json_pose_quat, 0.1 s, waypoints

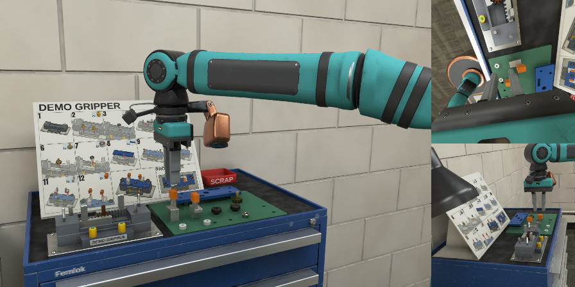R 541 215 112, 0 -1 -100, 98 -19 0, 24. Camera -133 594 323, 79 -58 -18, -59 -81 1
{"arm": {"position": [0.541, 0.215, 0.112], "rotation": [0.004, 0.770, 0.638, -0.005], "gripper": 0.024}}

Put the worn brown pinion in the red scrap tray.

{"arm": {"position": [0.579, 0.325, 0.109], "rotation": [0.001, 0.768, 0.641, 0.000]}}
